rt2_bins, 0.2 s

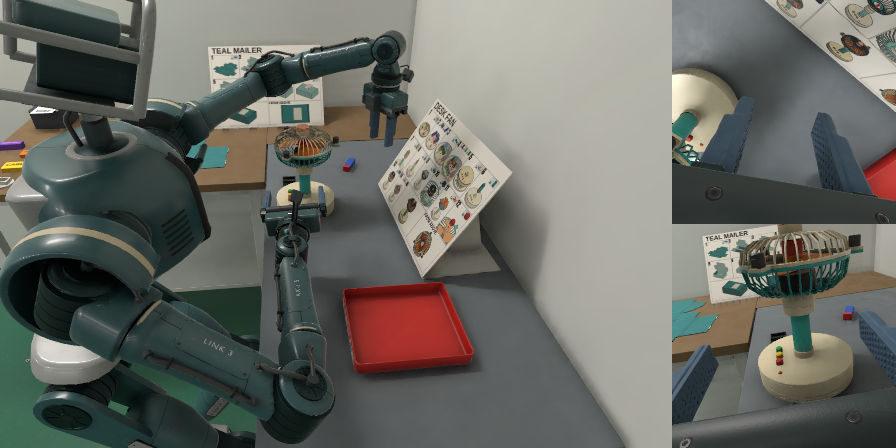R 322 191 150, 5 100 3, 99 -5 9, 110. L 539 307 231, -1 1 -100, 47 -88 -1, 46. Base. Camera 332 -642 673, 8 80 -59, 100 -10 1

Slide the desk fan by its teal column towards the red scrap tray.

0 126 134 123 127 144 121 0 128 128 128 128 128 128 148 128 128 128
